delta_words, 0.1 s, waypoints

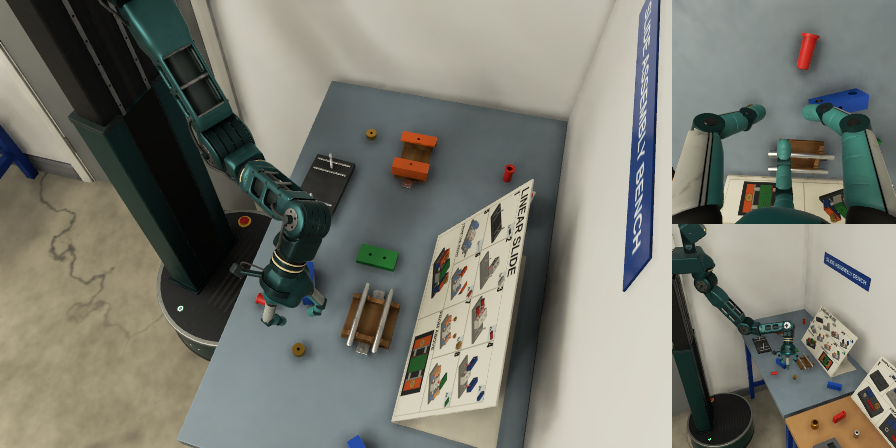R -149 1045 480, 0 100 0, 68 0 73, 50, tips 0 -34 152, 29 17 153, -29 17 153. Base. Camera 1128, -5 84 54, 100 6 0

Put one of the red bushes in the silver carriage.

R left 9 away 4 ccw 4 open 7t500496500i504502500m496502500
